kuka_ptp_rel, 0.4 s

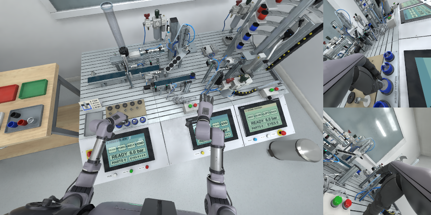R joints -9 6 115 164 35 -167, 523 -217 210, 56 -21 -80, 82 -2 57, 96, tips 15 -12 123, 26 105 124, 5 106 125, -16 106 122, -40 102 103. L joints -14 19 107 40 -59 -36, 388 296 66, 2 -2 -100, -81 58 -3, 3, tips 14 -36 124, 21 -54 126, 5 -54 125, -12 -41 60, -27 -38 54. Torso joints 599. Base. Camera 216 6 886, 36 4 -93, 11 -99 0

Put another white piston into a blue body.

L: PTP_REL {A1 0.48, A2 -0.85, A3 -2.50, A4 0.20, A5 1.33, A6 -1.87}
L: GRIP(5.4)
L: SET_thumb({thumb_x -1.1, thumb_y 6.2, thumb_z 1.1})
L: SET_index({index_x 0.0, index_y -5.5, index_z 1.5})
L: SET_middle({middle_x 0.0, middle_y -2.5, middle_z 1.2})
